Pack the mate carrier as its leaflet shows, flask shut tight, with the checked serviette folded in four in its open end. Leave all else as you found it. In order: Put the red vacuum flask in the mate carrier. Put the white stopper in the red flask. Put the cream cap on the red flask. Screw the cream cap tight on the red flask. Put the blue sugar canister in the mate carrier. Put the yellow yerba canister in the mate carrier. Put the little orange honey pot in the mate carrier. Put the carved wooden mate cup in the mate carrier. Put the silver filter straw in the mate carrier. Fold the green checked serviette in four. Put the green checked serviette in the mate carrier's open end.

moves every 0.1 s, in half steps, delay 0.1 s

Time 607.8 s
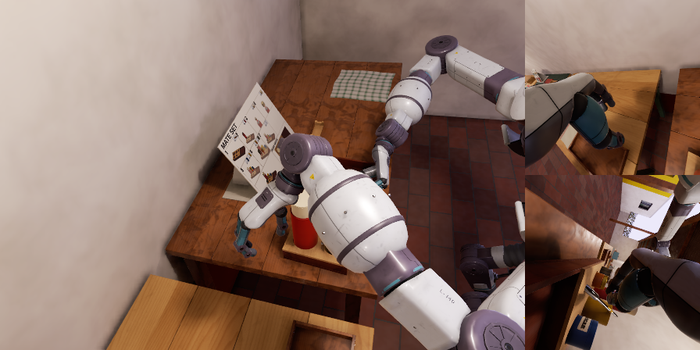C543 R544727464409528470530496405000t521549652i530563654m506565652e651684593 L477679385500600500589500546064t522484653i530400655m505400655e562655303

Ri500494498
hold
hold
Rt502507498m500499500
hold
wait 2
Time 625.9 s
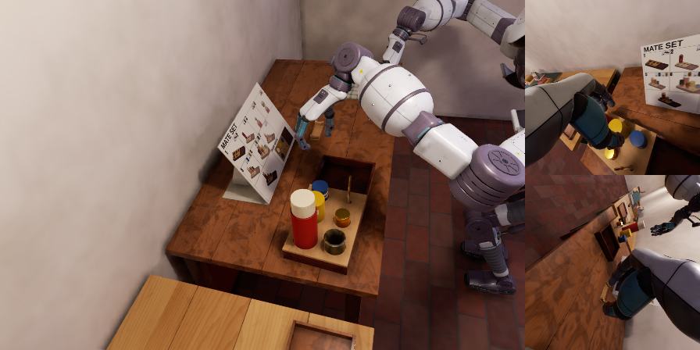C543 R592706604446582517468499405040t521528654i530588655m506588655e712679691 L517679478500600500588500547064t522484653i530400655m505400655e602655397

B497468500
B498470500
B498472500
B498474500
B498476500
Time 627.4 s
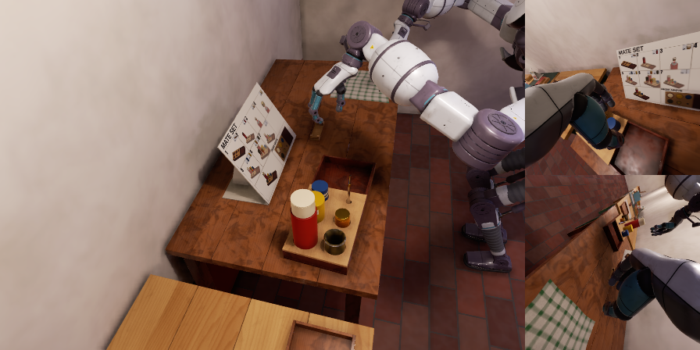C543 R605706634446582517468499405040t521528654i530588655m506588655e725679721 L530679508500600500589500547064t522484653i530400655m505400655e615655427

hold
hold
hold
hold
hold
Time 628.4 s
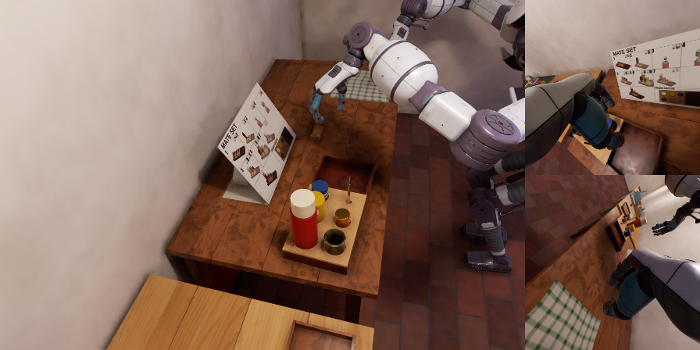C543 R606710637451586516468499405038t521528654i530587655m506587655e726679721 L532681513500600500591500541064t522484653i530400655m505400655e614656428

R527556557488502469500 L533534595500532500500e482502522
R529560561488502467500 L538538598500534500500e479506527
R529560561490502465500 L536538600502534500500e476506533
R529562561490502465500 L534536601502534500500e474506537
R527558557490502467500 L534536603502534500500e474506537
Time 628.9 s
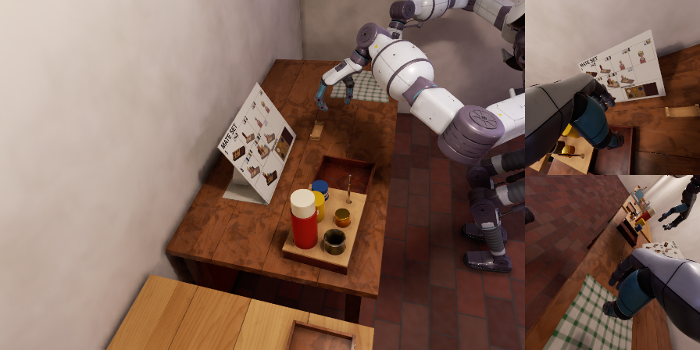C543 R616727653481598506466499406038t522528654i530587655m506587655e733683721 L542691542500600500600500509064t522484653i530400655m505400655e607657437

R526556551491502471500 L534538603502534500500e473508542
R521542538493500477500 L532536603502534500500e471506548
R513528525496500482500 L528538603502534500500e470510552
R505514511 L526536604502534500500e469512558
L526534604502534500500e470514556
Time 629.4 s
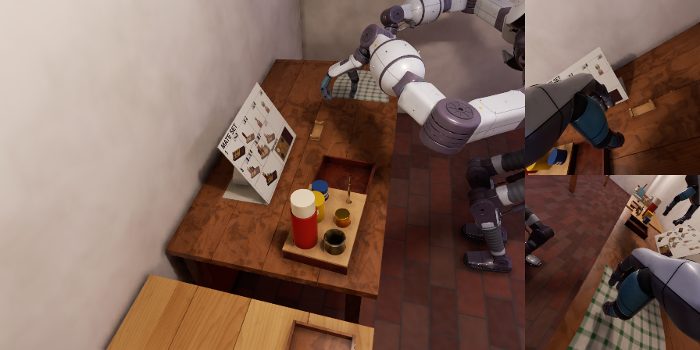C543 R621737662499600500465500406038t522528654i530587655m506587655e733685721 L550700567500600500598500481064t522484653i530400655m505400655e601658447

L526532602502534500500e471514562
L524534602502534500500t500498500i500502500m500502500e473514560
L522536604502534500500t500494500i500505500m500505500e474518566
L522536604502534500500t500491500i500508500m500509500e474520572
L522536604502534500500t500489500i500510500m500510500e476524571
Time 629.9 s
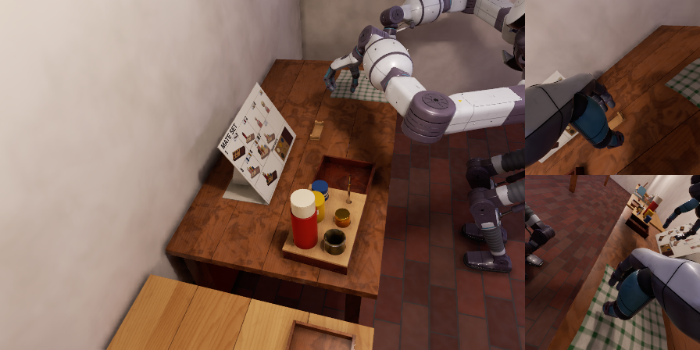C543 R622737662500600500465500406038t522528654i530587655m506587655e733686721 L557710597500600500586500448054t522479653i530405655m505405655e592663468

L520534604502534500500t500497500i500502500m500501500e479522575
L518536605502536500500t501488498i500508499m500504499e481524577
L517536607502534500500t499500500i500503500m500503500e483526581
L515536609502534502500t499501500i500501500m500501500e486526586
L517536609502534502500t500492498i500506499m500503499e490526586
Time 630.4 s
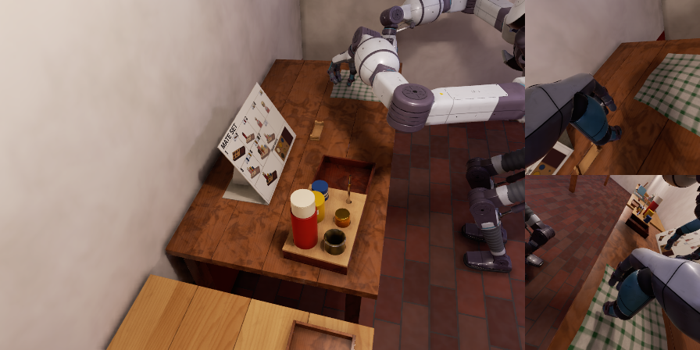C543 R621737662500600500465500406038t522528654i530587655m506587655e733685721 L562718622501600499568499426038t522471653i530413654m506412654e588667485

L517534607502534502500t500499500i500501500m500501500e494526585
L515534607502534500500t500496500i500503500m500502500e497532593
L511536605502534500500t500505501i500497501m500500501e501536595
L507536606502534500500e507534592
L505534608504534502500e512534599
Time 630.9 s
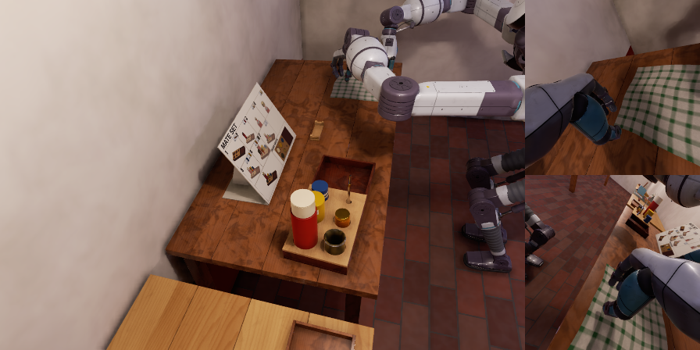C543 R621737662500600500465500406038t522528654i530587655m506587655e733686721 L566727650501600499541499409035t521469653i530414655m506413654e586675510

L507536608502534502500e519538607
L507534606502532502500e525538608
L504530598502528502500e530538603
L503524576502522502500e528528583
L504516552502516502500e521516560
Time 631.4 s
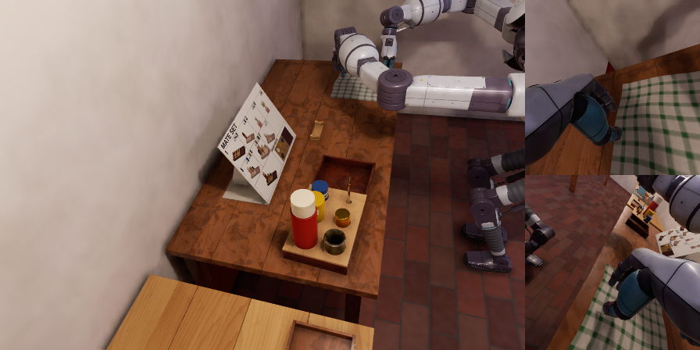C543 R621737662500600500465500406038t522528654i530587655m506587655e733685721 L567736677501600500513500401038t522472653i530413655m506413655e592684538

L501506524502508502500
L499502506
L498500500
hold
hold
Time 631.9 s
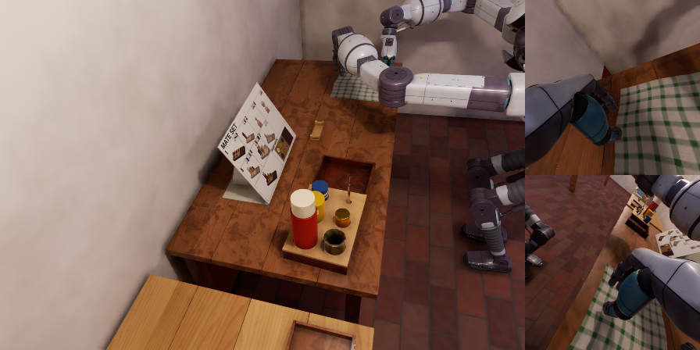C543 R621737662500600500465500406038t522528654i530587655m506587655e733685721 L568738682500600501508501400038t522472653i530413655m506413655e595686546

hold
R500520500 L500506500500506500500
R500540498500502500500 L500512500500512500500
R500554496 L500522500500520498500
R500556496 L498528502500526500500
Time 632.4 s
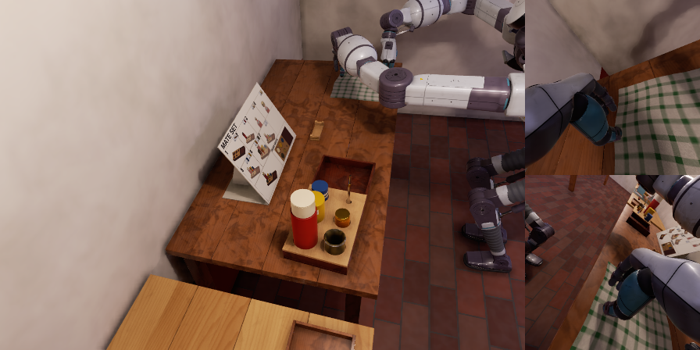C543 R622742662500600500464500407038t522528654i530587655m506587655e733687721 L568739682500600501502501400038t522472653i530413655m506413655e595688547

R500550498 L500532502500530500500e511514523
R500540500 L500532500500528500500e509504527
R500522502 L500528500498522500500e513506521
L502530500498514500500e510514517
R500504500 L500532500e507520507
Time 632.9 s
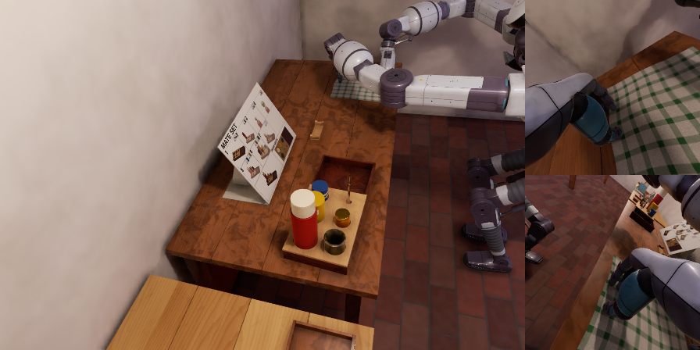C543 R621752662500600500464500407038t521529654i530587655m506587655e733690721 L568748682500600500478500402038t522472653i530413655m506413655e598693553

L498532502e504516504
L498520502
L500508500
L500502500500500500500
Rt500500499
